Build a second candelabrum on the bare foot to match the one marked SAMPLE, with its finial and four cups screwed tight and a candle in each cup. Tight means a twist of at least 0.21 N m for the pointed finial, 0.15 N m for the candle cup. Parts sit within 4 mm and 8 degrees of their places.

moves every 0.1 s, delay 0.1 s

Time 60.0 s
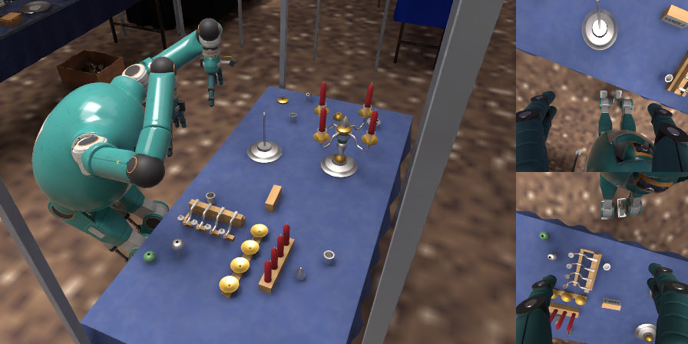C542 R434705526500600500508500600126t500425646i512574647m488574647e428682460 L460707598500600500491500400126t500575645i512426647m488426647e450684664

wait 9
Lt500499500i500501500m500501500
Lt500491500i500509500m500509500
Lt500488500i500512500m500512500
Lt500489500i500511500m500511500
Lt500492500i500511500m500511500
Lt500493500i500511500m500511500
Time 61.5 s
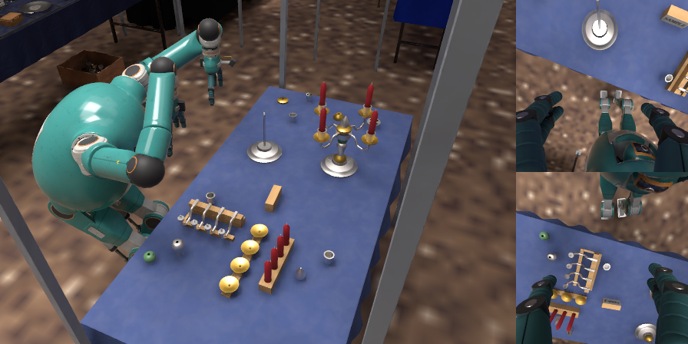C542 R434705526500600500508500600126t500425646i512574647m488574647e428682460 L460707598500600500491500400110t500564646i512437647m488437647e450684664

Lt500494500i500511500m500511500
Lt500494500i500511500m500511500
Lt500494500i500511497m500511497
Lt500493500i500511493m500511493
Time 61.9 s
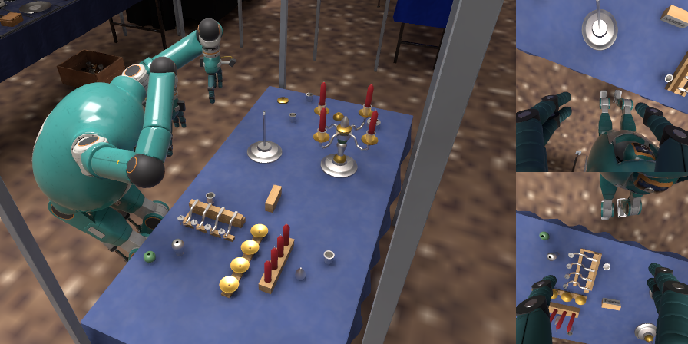C542 R434705526500600500508500600126t500425646i512574647m488574647e428682460 L460707598500600500491500400089t500556646i512450647m488450647e450684664

Lt500492499i500512488m500512488
Lt500491497i500505493m500505493
Lt500491494i500503494m500503494
Lt500491491
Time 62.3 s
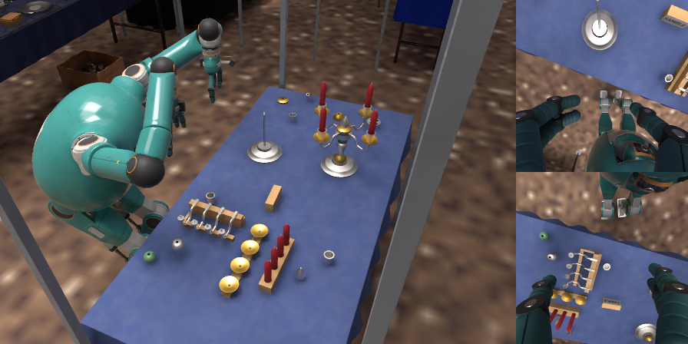C542 R434705526500600500508500600126t500425646i512574647m488574647e428682460 L460707599500600500491500400066t500547645i512464637m488464637e450684664

Lt500495493i500501498m500501498
Lt500496493
Lt500497500i500502500m500502500
Lt500494501i500505499m500505499
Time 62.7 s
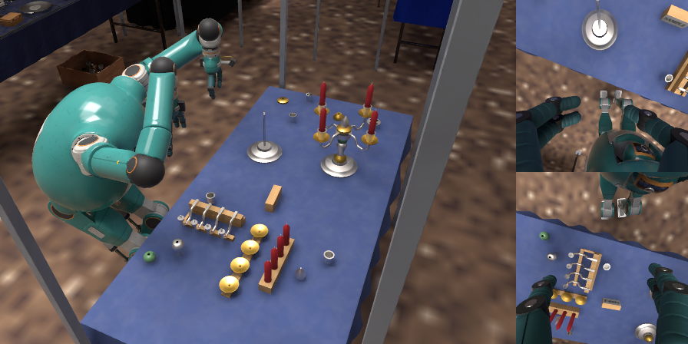C542 R434705526500600500508500600126t500425646i512574647m488574647e428682460 L460707598500600500491500400056t500538636i512465635m488465635e450684664

Lt500499499i500499500m500499500
Lt500500497i500499500m500499500
hold
Li500499500m500499500
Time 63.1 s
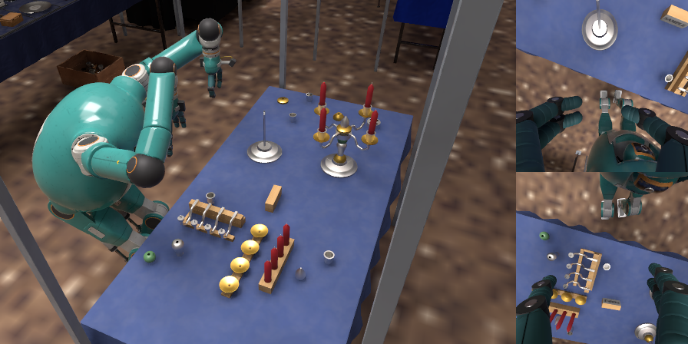C542 R434705526500600500508500600126t500425646i512574647m488574647e428682460 L460707598500600500491500400052t500535635i512466634m488466634e450684664

hold
hold
R500498500 L500498500
R499493500e498493500 L499492500e499493500
R499486500e497485500 L499485500e497485500
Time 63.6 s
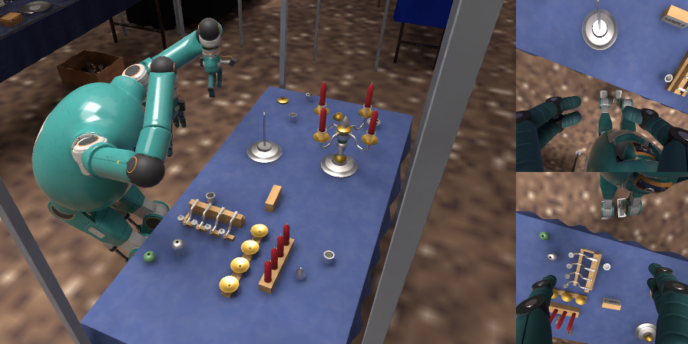C542 R434704526500600500508500600126t500425646i512574647m488574647e428682461 L460707599500600500491500400053t500536633i512465634m488465634e450684664

R499480500500500499500e496479500 L499480500500500499500e496479500
R499475500e495476501 L499475500e496476499
R499472500e496475502 L499472500e496475498
R499473500500500499500e496475502 L499473500e495476498
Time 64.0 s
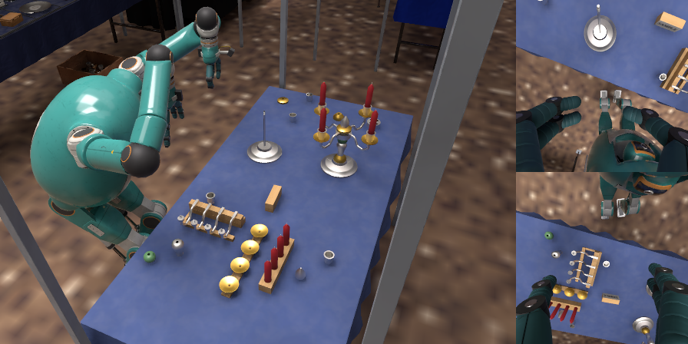C542 R434694526501600500508500600126t500425646i512574647m488574647e427674461 L459696599501600500491500400054t500536633i512465634m488465634e448675664

R500474500e495475501 L500474500500500499500e495475499
R499476500e494476501 L499476500e494476500
R499478500e493476501 L499477500e493477500
R499479500e493478501 L499478500e493478500
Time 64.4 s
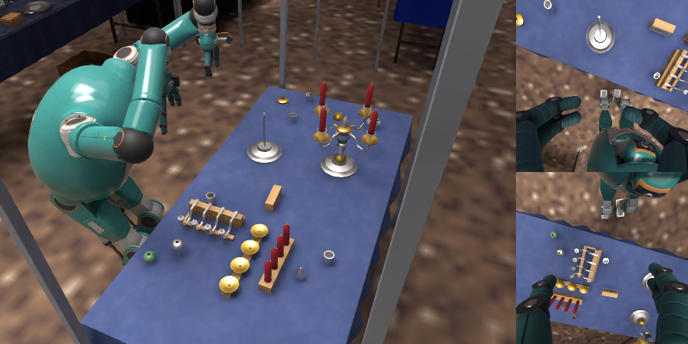C542 R433683526502600500508500600126t500425646i512574647m488574647e424663461 L459685599502600500491500400054t500536633i512465634m488465634e446664663

R499478500500500499500e493478501 L499478500500500499500e493479499
R499482500e493480500 L499482500e494481500
R499483500e492481501 L500482500e492482499
R500480501e490479502 L500480500e490480499
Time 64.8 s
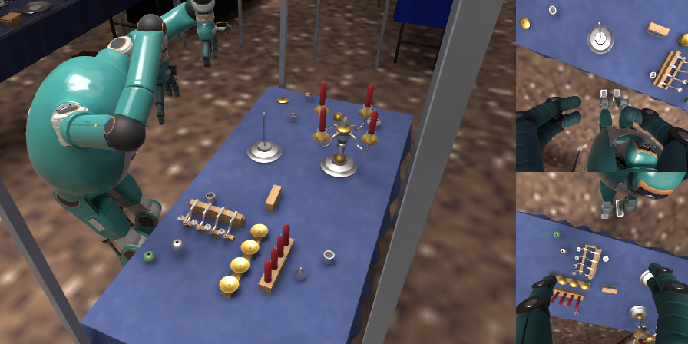C542 R433674526503600500508500600126t500425646i512574647m488574647e421654462 L458676599503600500491500400054t500536633i512465634m488465634e443655663

R500481500e489480502 L500482500e489481498
R501483500e487481502 L501483500e488482497
R502487500500500501500e485483502 L502487499500500501500e486483497
R503494499500500502500e485487502 L503495500500500502500e486487497
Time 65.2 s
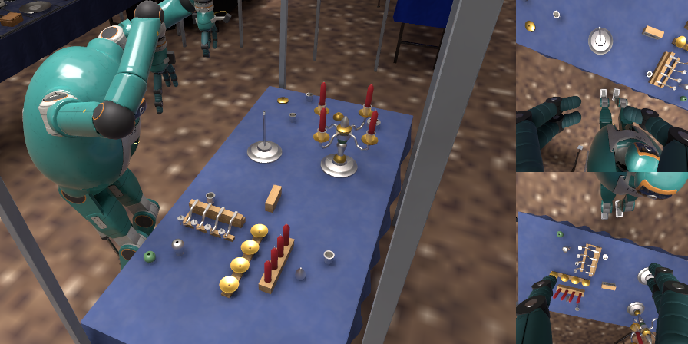C542 R433666526502600500508500600126t500425646i512574647m488574647e416645463 L459668599503600500491500400054t500536633i512465634m488465634e438646661

R504501499500500502500 L504503500500500502500
R504504500 L504505500
L502504500
hold
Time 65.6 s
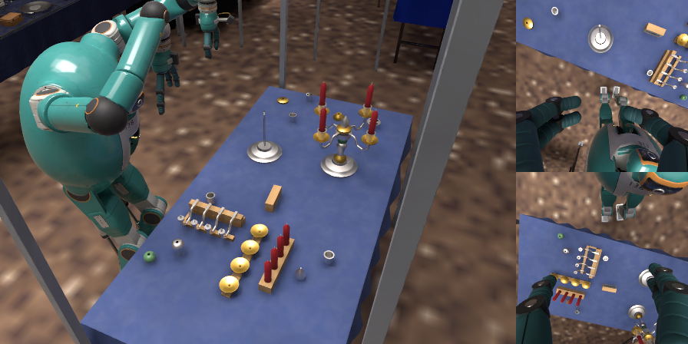C542 R435667526499600500508500600126t500425646i512574647m488574647e413643463 L460669598499600500491500400054t500536633i512465634m488465634e435644660

hold
hold
B502502498
B508507493
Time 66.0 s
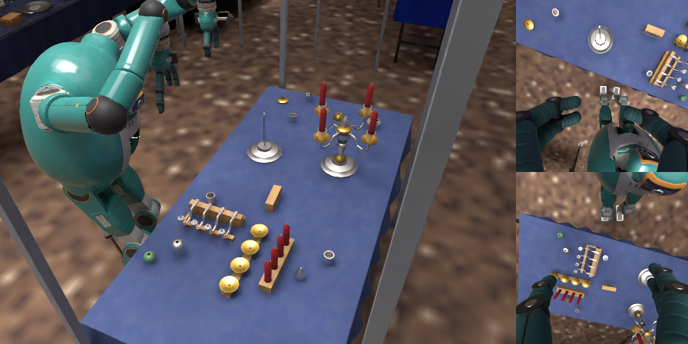C542 R434666526500600500508500600126t500425646i512574647m488574647e413642463 L460668598500600500491500400054t500536633i512465634m488465634e435644661

B514513488
B520518483
B524523479
B529527475
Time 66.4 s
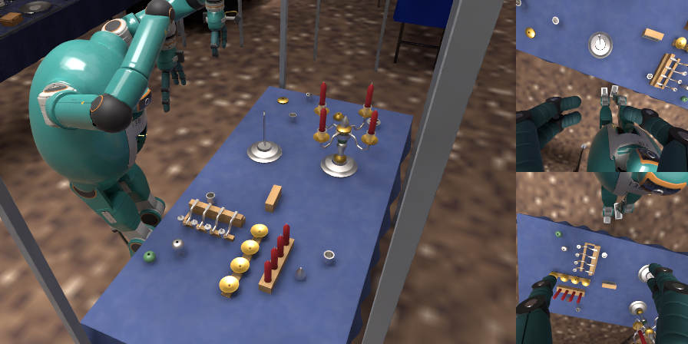C542 R438666527500600500512500599126t500425646i512574647m488574647e415642466 L466668599501600500488500401054t500536633i512465634m488465634e444644662

B533530471
B536532469
B538534467
B539534466
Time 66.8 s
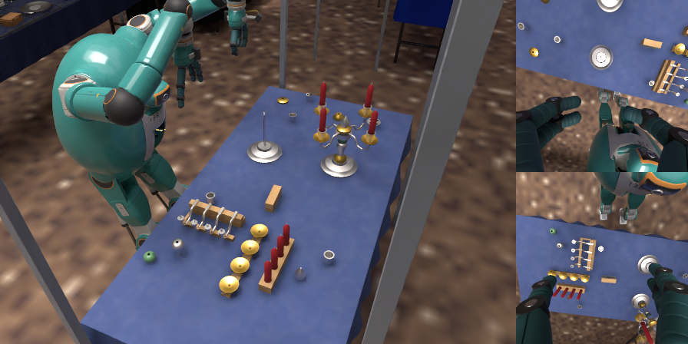C542 R451666532500600500521500598126t500425646i512574647m488574647e421642472 L486668601500600500478500402054t500536633i512465634m488465634e466644666

L500499500 B539534466
B538534467
B536532469
B533530471
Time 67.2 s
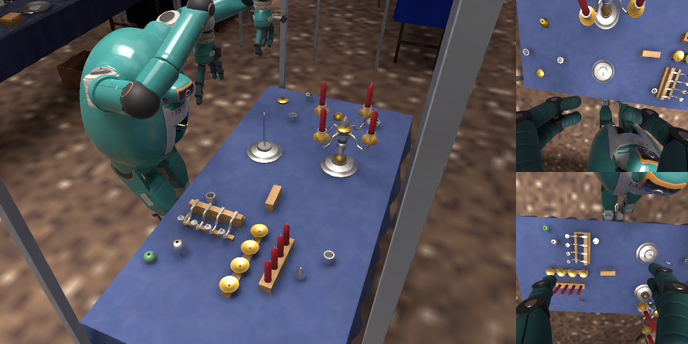C542 R465666536500600500531500595126t500425646i512574647m488574647e429642479 L507668601500600500469500405054t500536633i512465634m488465634e494644667

B530527474
B526524477
B520519482
B515514486
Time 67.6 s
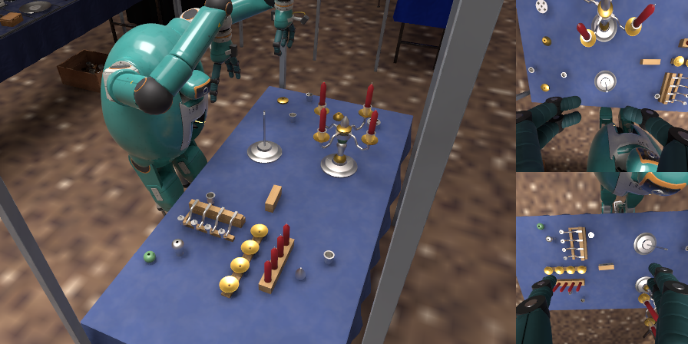C542 R476666537500600500538500592126t500425646i512574647m488574647e435642484 L523668599500600500461500408054t500536633i512465634m488465634e515644666

B509509492
hold
hold
hold
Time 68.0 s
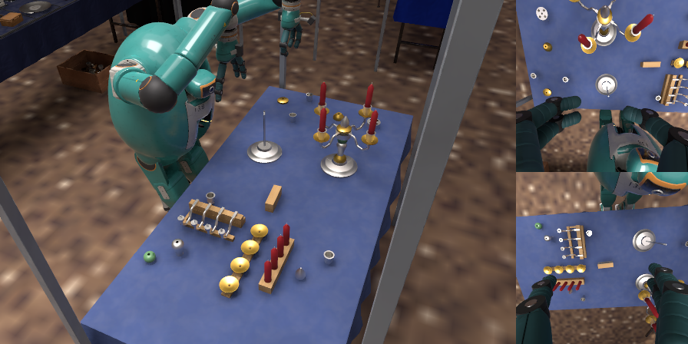C542 R479666538500600500540500592126t500425646i512574647m488574647e438642486 L527668598500600500460500409054t500536633i512465634m488465634e523644665

hold
hold
hold
hold
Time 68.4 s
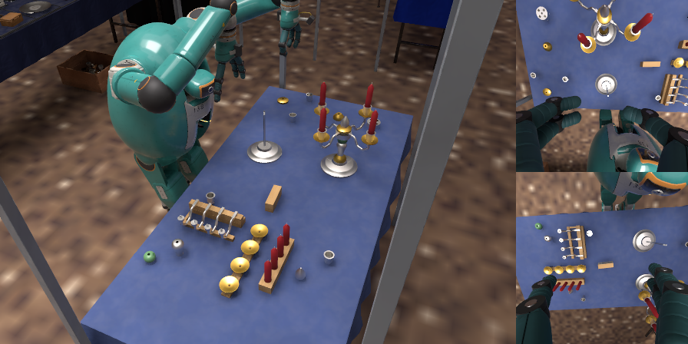C542 R478666538500600500540500592126t500425646i512574647m488574647e438642486 L526668598500600500460500408054t500536633i512465634m488465634e522644665

hold
L505508505501503500500e499500507
L511518511502507501500e499500514
L518527517503510501500e497499520
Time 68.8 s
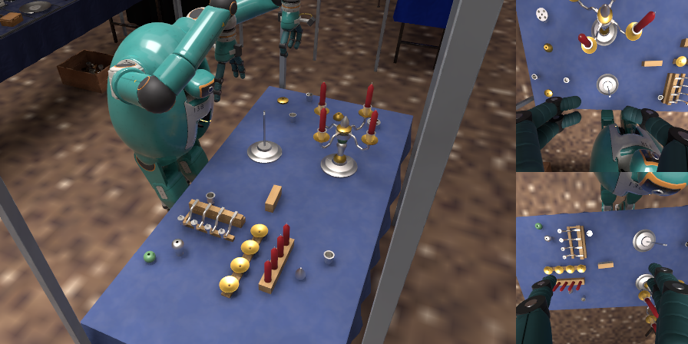C542 R478666538500600500540500592126t500425646i512574647m488574647e438642486 L528671600500600501457501410054t500536633i512465634m488465634e522644666

L523534521504513501500e496498523
L525537523504515501500e495498522
L527542524505516502500e499508517
L528541525505516501500e502515514
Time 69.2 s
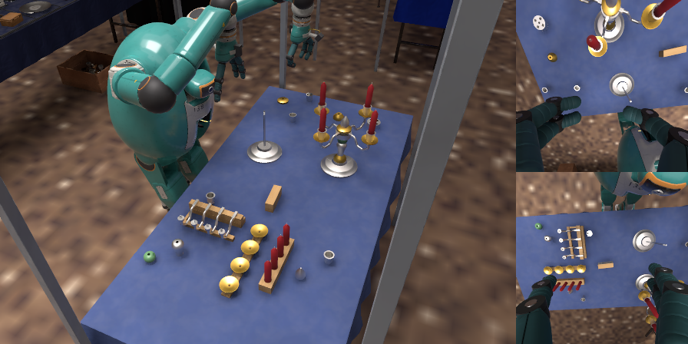C542 R478666538500600500540500592126t500425646i512574647m488574647e438642486 L537686609499600507439505421054t500536633i512465634m488465634e521643675

L529543526505516501500e503520512
L528543525505516501500e503520511
L527540524504516501500
L527543525505516502500
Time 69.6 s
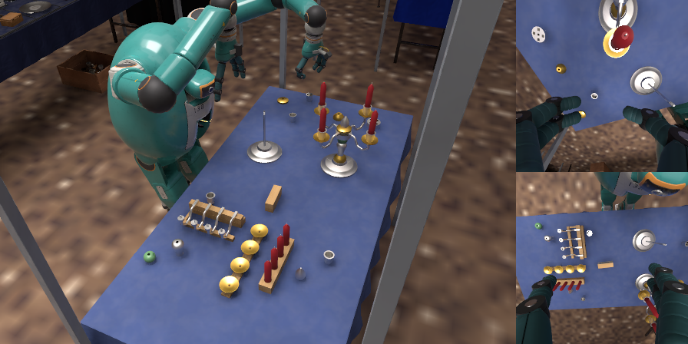C542 R479665538500600500540500592126t500425646i512574647m488574647e438642486 L548702619499599514424508436054t500536633i512465634m488465634e522651680

R500500500 L528541524505516501500
L528543524505516501500
L528543525505516501500
L527543526504516501500
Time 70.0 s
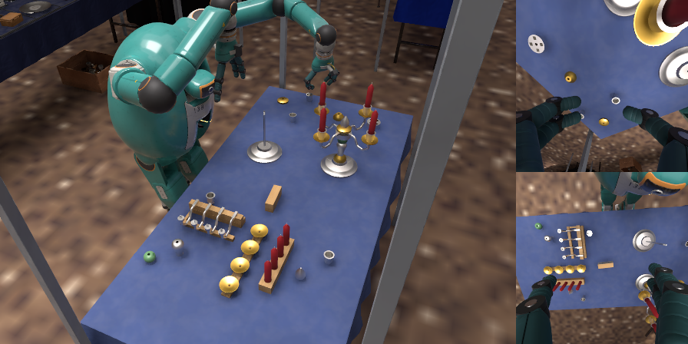C542 R478666538500600500540500592126t500425646i512574647m488574647e438642486 L562723632500597522409510459054t500536633i512465634m488465634e523660682

L526542526504517501500
L525542525505517501500
L525542524505516501500
L524539523504515501500
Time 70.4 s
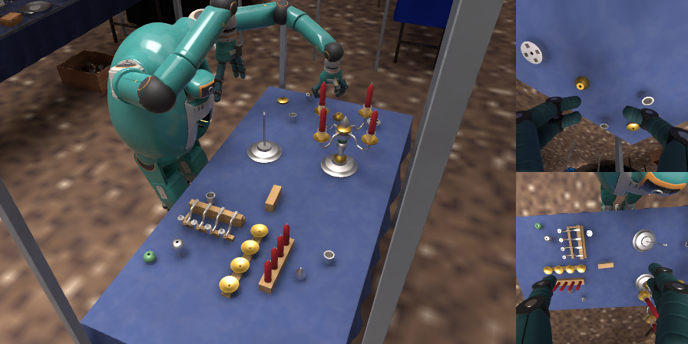C542 R478666538500600500540500592126t500425646i512574647m488574647e438642486 L573742643504596528402509483054t500536633i512465634m488465634e524668682

L522536523504515500500
L519531520504513500500
L516528516503511500500
L514522513502508500500
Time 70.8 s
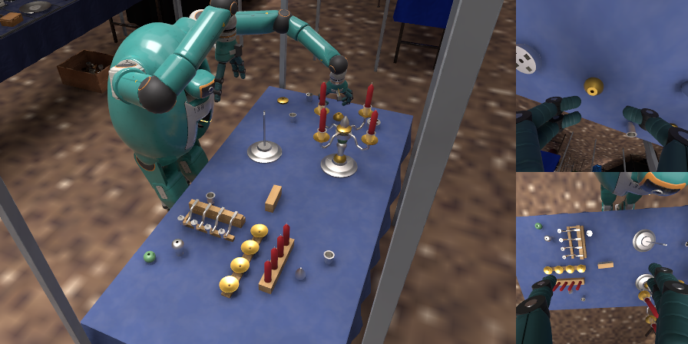C542 R478666538500600500540500592126t500425646i512574647m488574647e438642486 L582757653509594533400508504054t500536633i512465634m488465634e525677680

L512517510502507500500
L508511507502505500500
L504507504
L502504502500501500500
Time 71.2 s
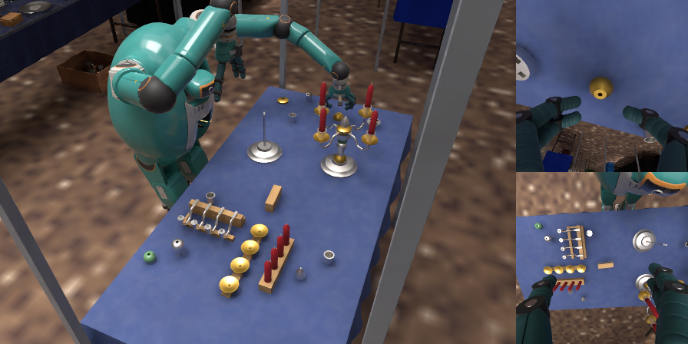C542 R478666538500600500540500592126t500425646i512574647m488574647e438642486 L587763657511593534401507513054t500536633i512465634m488465634e525681678

hold
hold
hold
L501506502
L502513504
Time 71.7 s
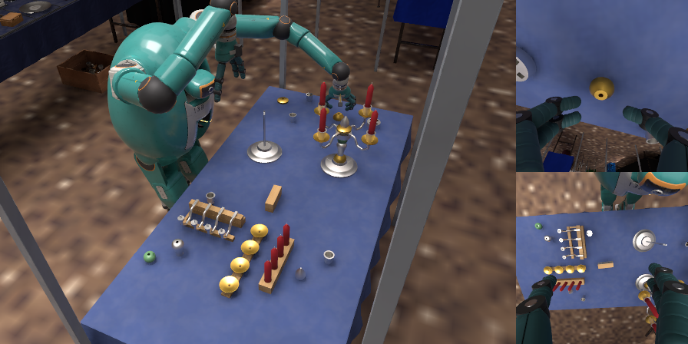C542 R478666538500600500540500592126t500425646i512574647m488574647e438642486 L587764657511593534401507514054t500536633i512465634m488465634e525682678

L504521506
L505525507
L503524506
L501519503
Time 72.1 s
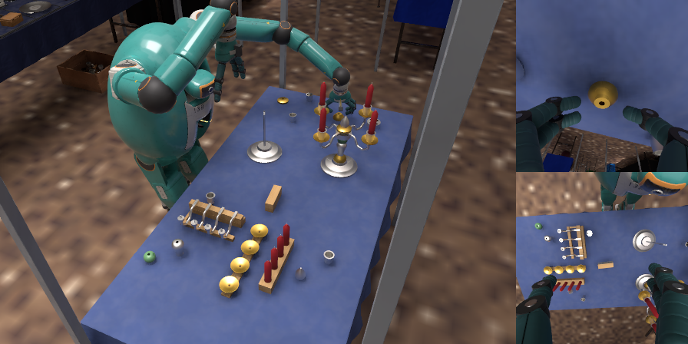C542 R478666538500600500540500592126t500425646i512574647m488574647e438642486 L589772659511593534401507514054t500536633i512465634m488465634e524687675

L500514501
L500510500
L500506500
L500507501
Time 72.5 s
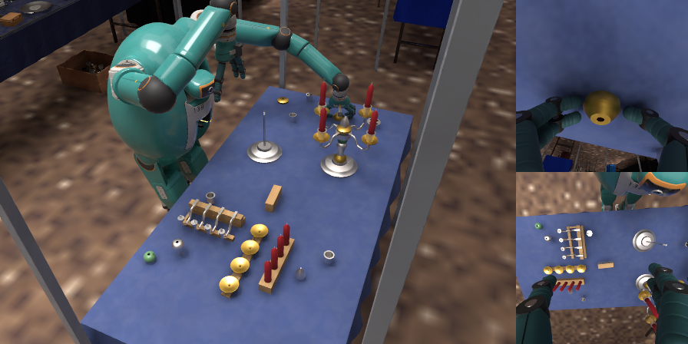C542 R478666538500600500540500592126t500425646i512574647m488574647e438642486 L589778660511593534401507514054t500536633i512465634m488465634e524691673

Lt500497498i500504496m500504496
Lt500495497i500505496m500505496
Li500506497
Li500505499m500504499
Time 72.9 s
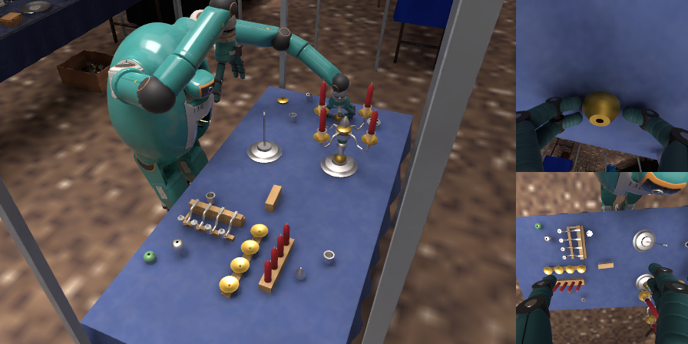C542 R478666538500600500540500592126t500425646i512574647m488574647e438642486 L589779661511593534401507514049t500534630i512468631m488469632e524692673

L500502499t500502503i500505501m500505500
Lt500503503m500505500
Li500499501m500505500
Lm500502500
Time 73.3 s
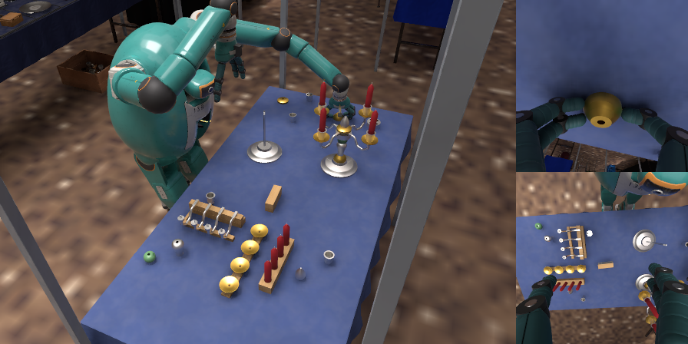C542 R478666538500600500540500592126t500425646i512574647m488574647e438642486 L589779661512593534401507514044t500533630i512471631m488473631e524692673

Lt500494498i500505498m500504498
L498502500t500488496i500511496m500509496
Lt500483494i500514495m500513494
L499500500
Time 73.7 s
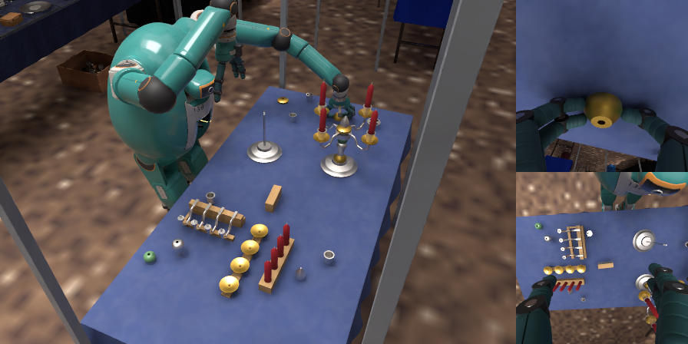C542 R478666538500600500540500592126t500425646i512574647m488574647e438642486 L589779661511593534401507514042t500532630i512472630m488474631e524692673

Lt500483493i500514495m500516493
L500499500
L500497500t500485494i500513496m500515494
L500493500t500488495i500511497m500512495
L501489500m500513495
L501485499t500486494i500512496m500514494
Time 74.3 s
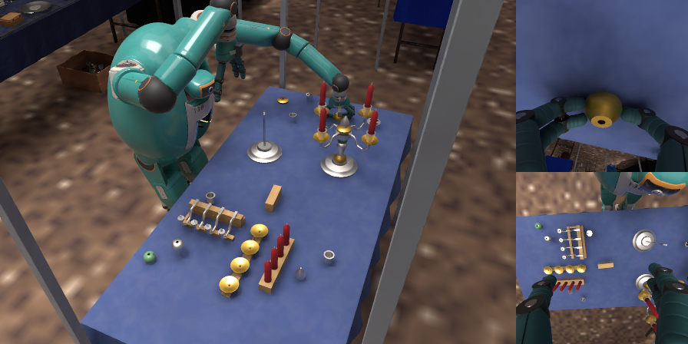C542 R478666538500600500540500592126t500425646i512574647m488574647e438642486 L589778661511593534401507514041t500531630i512473630m488474631e524691674

L500482499t500484493i500513495m500515493
L500485500i500514495
L500490500
L499495499
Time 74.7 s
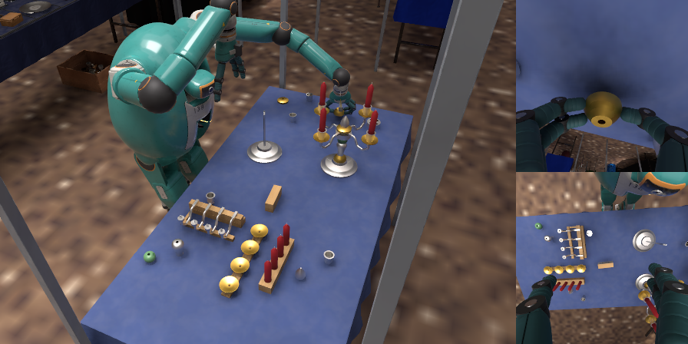C542 R478666538500600500540500592126t500425646i512574647m488574647e438642486 L589772661512593534401507514041t500531630i512473631m488474631e524687676

hold
hold
L500499500
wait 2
L496491497
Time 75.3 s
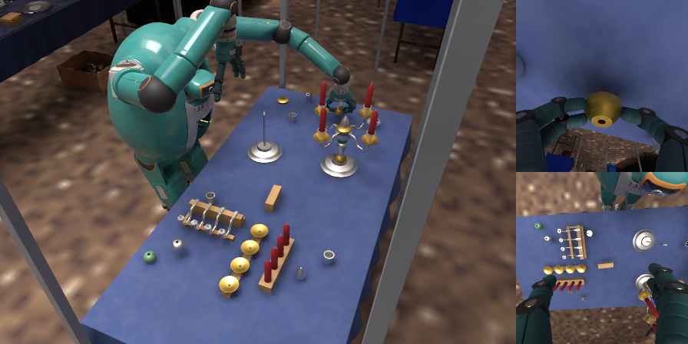C542 R478666538500600500540500592126t500425646i512574647m488574647e438642486 L589770660512593534401507514041t500531630i512473631m488474631e524686676

L491480494
L486467490
L481458487
L478453485500501501500
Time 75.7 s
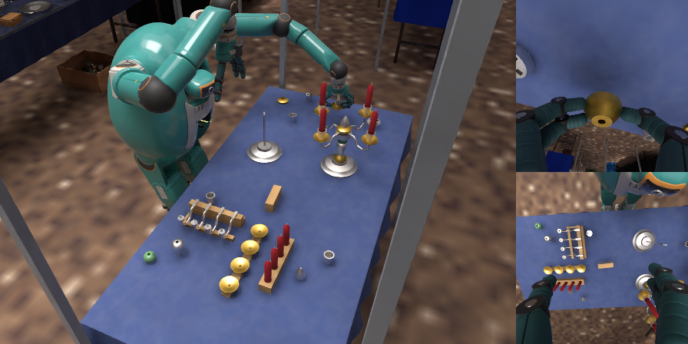C542 R478666538500600500540500592126t500425646i512574647m488574647e438642486 L584760657512593534401507514041t500531630i512473631m488474631e524680680

L477451484
L477451484e496470509
L476450484
L473456483500501501500
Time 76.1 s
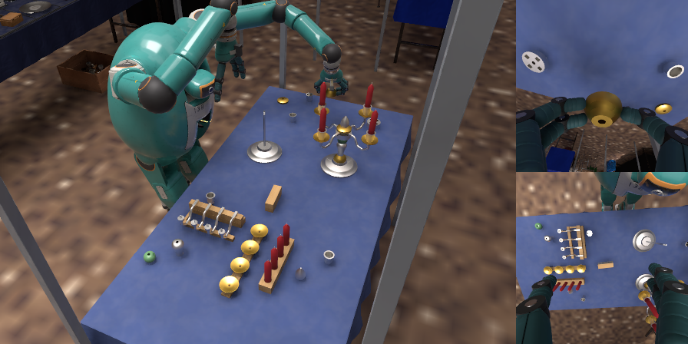C542 R478666538500600500540500592126t500425646i512574647m488574647e438642486 L575739650512593534401507515041t500531630i512473631m488474631e523668686

L470463480
L466475476
L461486473
L456493470
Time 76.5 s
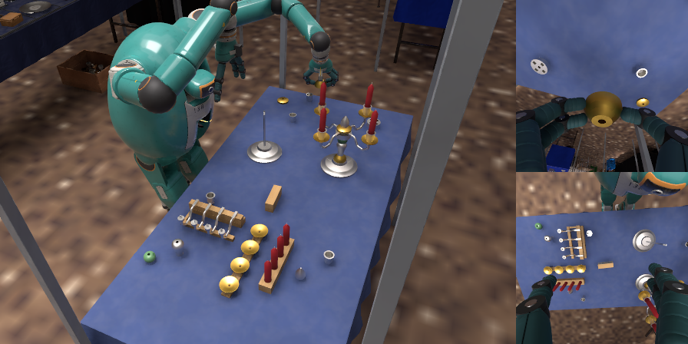C542 R478666538500600500540500592126t500425646i512574647m488574647e438642486 L561726641512593534402507516041t500531630i512473631m488474631e521660688

L454497469500501501500
L454499468
L454500468
L454500468e506499472
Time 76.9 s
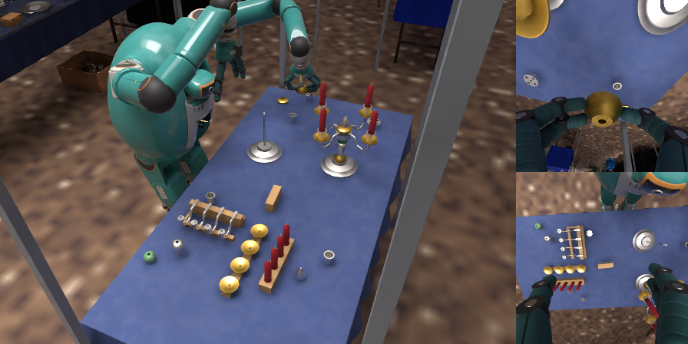C542 R478666538500600500540500592126t500425646i512574647m488574647e438642486 L541725627512593534402507518041t500531630i512473631m488474631e523659682

L455499469500501501500e506498470
L456498469e504492466
L458498470e502489463
L465495474e500490467
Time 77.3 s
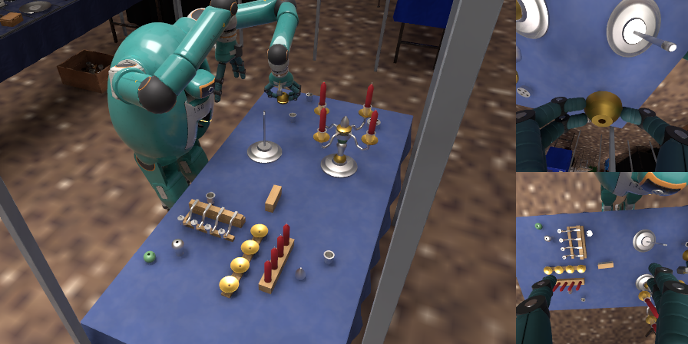C542 R478666538500600500540500592126t500425646i512574647m488574647e438642486 L522725614513593534402506519041t500532630i512473631m488474631e526658669

L470497478
L476497483
L481497486t500483492m500515492
L488497491500501500500
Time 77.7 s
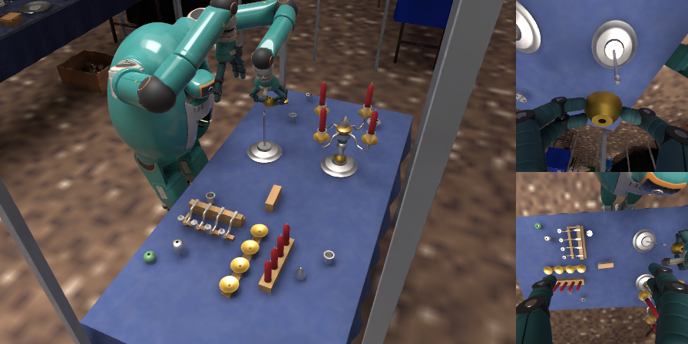C542 R479666538500600500540500592126t500425646i512574647m488574647e438642486 L510723605512593534402506518041t500532630i512473631m488474631e526656656

L493498495
L496499498
L498500499
hold
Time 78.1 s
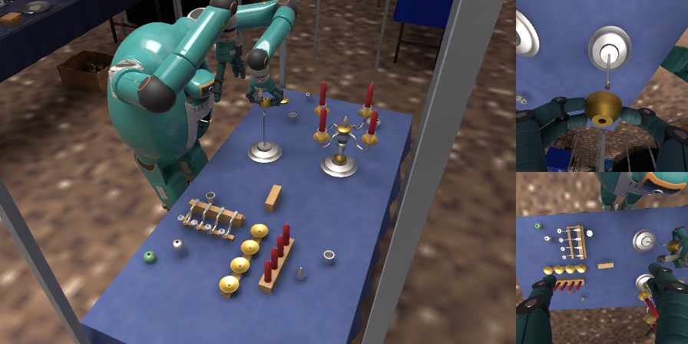C542 R478666538500600500540500592126t500425646i512574647m488574647e438642486 L507723603513593534402506519041t500531630i512473631m488474631e526655652

hold
L498502497499500501500
L497506495
L497509494500500501500
L497510495500500501500
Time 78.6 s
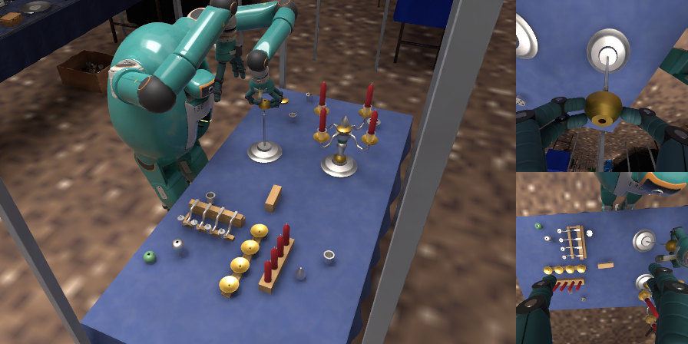C542 R478666538500600500540500592126t500425646i512574647m488574647e438642486 L506724602512594533402506519041t500531630i512473631m488474631e526657651

L498507497
hold
L500500500
L500500500
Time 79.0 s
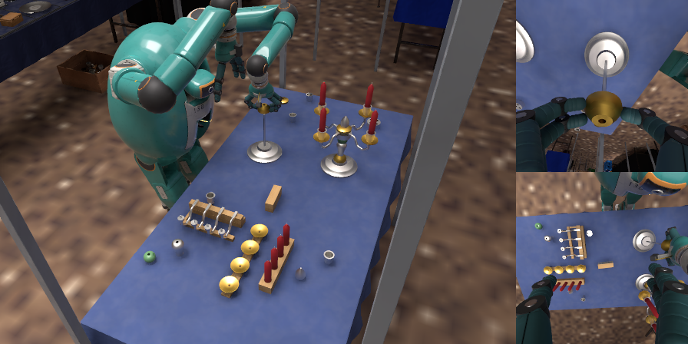C542 R478666538500600500540500592126t500425646i512574647m488574647e438642486 L505728600511594533402505519041t500531630i512473631m488474631e526659649

hold
Li500513496m500516492
hold
hold
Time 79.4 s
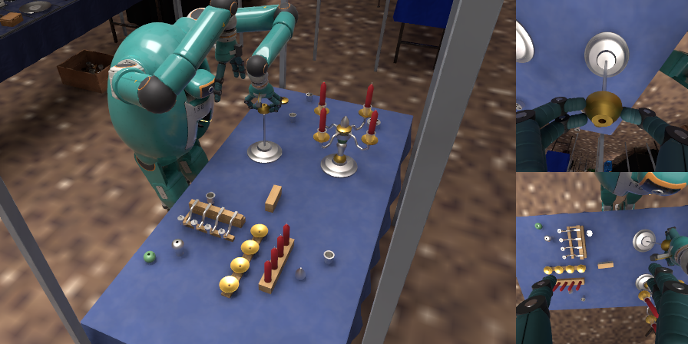C542 R478666538500600500540500592126t500425646i512574647m488574647e438642486 L505728600511594533402505519041t500531630i512473631m488474631e526659649

L500500499
L501501499
L501502500
L500503500
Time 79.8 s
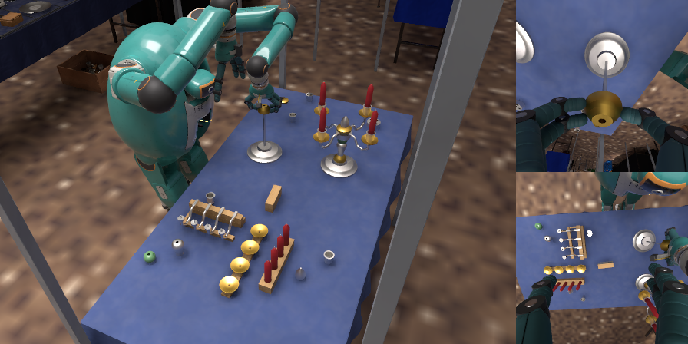C542 R478666538500600500540500592126t500425646i512574647m488574647e438642486 L505728600511594533402505519041t500531630i512473631m488474631e526659649

L500503500
L500503500
L500503499
L500502499
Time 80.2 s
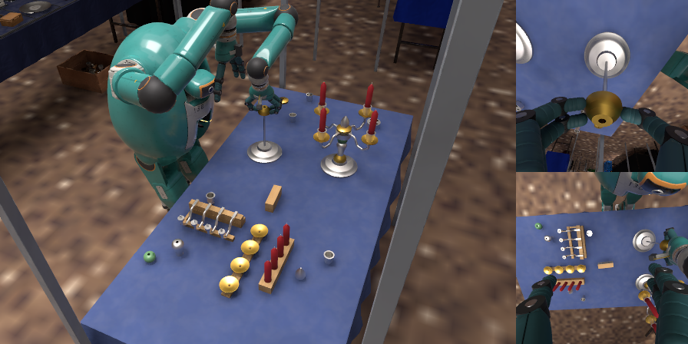C542 R478666538500600500540500592126t500425646i512574647m488574647e438642486 L505730600511594533402505519041t500531630i512473631m488474631e526660649

hold
hold
L500504500
L500510501
L500517500
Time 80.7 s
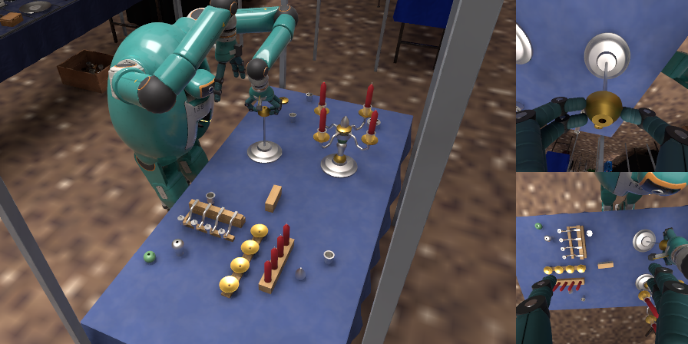C542 R478666538500600500540500592126t500425646i512574647m488574647e438642486 L506731600511594533402505519041t500532630i512473631m488475631e526661649

L500522500
L500525500
L500526500
L499526499
